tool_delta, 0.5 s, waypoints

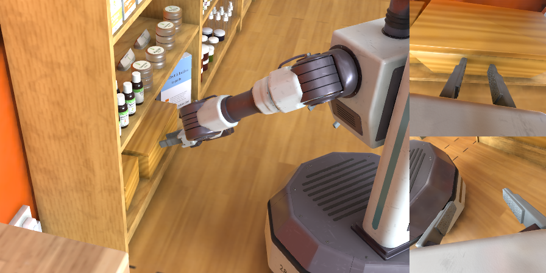R 428 1088 1576, -66 58 -48, -61 -4 79, 104. L -102 1191 1549, -83 50 26, 36 13 92, 44. Camera 1356, 2 60 80, 100 -3 0

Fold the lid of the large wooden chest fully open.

R500500499 L524496499509501496501
